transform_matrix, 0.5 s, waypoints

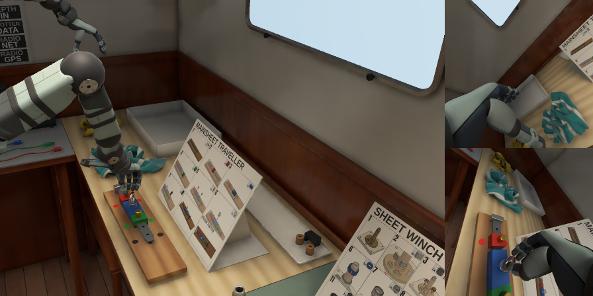R 471 -132 939, -1 -1 -100, 82 58 -1, 13, tips 13 26 104, 17 52 106, 3 52 106, -10 52 102. L 521 192 1279, 0 0 -100, -100 0 0, 81, tips 13 10 103, 18 -89 104, 3 -89 105, -11 -90 102. Base. Camera -4 -1205 1660, 55 71 -45, 80 -60 3
right matrix: -0.577 0.817 -0.010 0.471 0.817 0.577 -0.006 -0.132 0.001 -0.011 -1.000 0.939; gripper: 0.013; thumb: 0.013 0.026 0.104; index: 0.017 0.052 0.106; middle: 0.003 0.052 0.106; ring: -0.010 0.052 0.102
left matrix: 0.000 -1.000 -0.002 0.521 -1.000 0.000 -0.001 0.192 0.001 0.002 -1.000 1.279; gripper: 0.081; thumb: 0.013 0.010 0.103; index: 0.018 -0.089 0.104; middle: 0.003 -0.089 0.105; ring: -0.011 -0.090 0.102
base: 0.000 0.000 0.000

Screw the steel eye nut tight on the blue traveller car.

right matrix: -0.975 -0.221 -0.004 0.469 -0.221 0.975 -0.002 -0.144 0.004 -0.001 -1.000 0.938; gripper: 0.014; thumb: 0.012 0.026 0.104
left matrix: 0.000 -1.000 -0.002 0.521 -1.000 0.000 -0.001 0.191 0.001 0.002 -1.000 1.279
